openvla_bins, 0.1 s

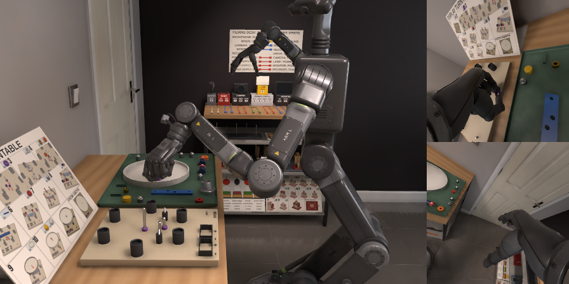R 148 -318 1692, -1 96 28, -97 -8 23, 96, tips 15 -12 123, 21 106 124, 4 106 125, -13 107 122, -28 104 102. L -166 122 1114, -1 96 28, 74 -18 65, 4, tips 18 -33 106, 18 -59 108, 7 -45 64, -10 -41 58, -22 -41 52. Base. Camera 524, 1 -96 -28

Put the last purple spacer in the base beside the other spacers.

128 128 128 128 128 128 255 128 128 128 128 128 128 128 128 128 128 128 128 128 128 128 132 131 114 128 137 131 0 128 128 128 128 128 128 128 128 128 128 128 128 128 128 128 128 128 128
